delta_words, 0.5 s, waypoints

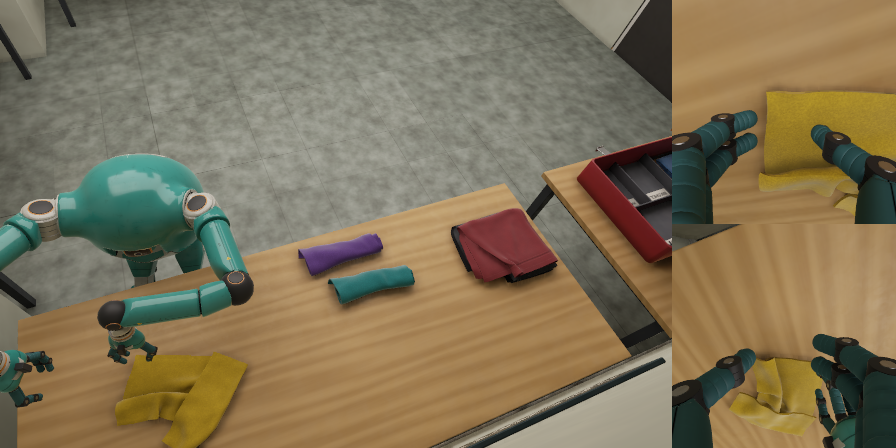R -633 1146 255, 14 99 2, -12 0 99, 50, tips 0 -34 146, 12 33 147, -12 33 147. L -466 1272 355, -3 99 -15, 100 3 -1, 48, tips 0 33 145, 12 -32 146, -12 -32 147. Base. Camera 2130, 7 83 55, 100 -8 0

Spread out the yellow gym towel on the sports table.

R right 0 close 1t500500500i500500500m500500500 L left 2 down 37 away 4 tipaway 0 open 1t500500500i500500500m500501500 B500500500
